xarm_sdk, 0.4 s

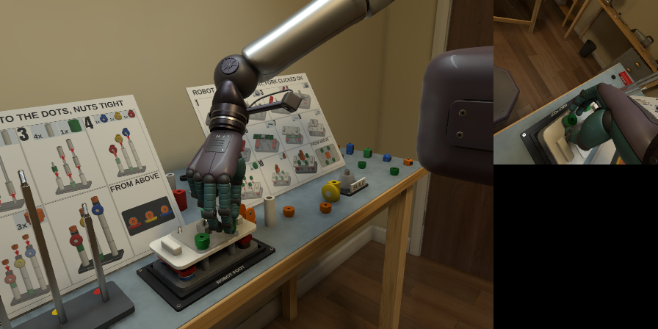R 431 106 83, 0 -1 -100, -47 88 -1, 29, tips 15 25 124, 24 69 125, 7 69 125, -10 41 62, -22 40 56. Base. Camera 51 398 329, 71 -63 -31, -68 -73 -6
arm.set_servo_cartesian([431.3, 106.0, 83.1, -179.3, -0.2, -151.9])
arm.set_gripper_position(256)
arm.move_thumb(15.0, 25.2, 124.0)
arm.move_index(23.8, 69.1, 125.5)
arm.move_middle(6.5, 69.0, 125.5)
arm.move_ring(-9.9, 40.9, 62.1)
arm.move_little(-21.6, 39.5, 56.1)
base.move(0.0, 0.0, 0.0)

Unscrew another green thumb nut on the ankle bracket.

arm.set_servo_cartesian([429.2, 106.9, 83.6, -179.9, -0.5, -209.4])
arm.set_gripper_position(252)
arm.move_thumb(14.7, 25.6, 124.0)
arm.move_index(23.7, 68.7, 125.5)
arm.move_middle(6.3, 69.7, 125.6)
arm.move_ring(-9.9, 41.2, 64.7)
arm.move_little(-21.6, 39.5, 58.1)
base.move(-0.2, -0.1, 0.0)
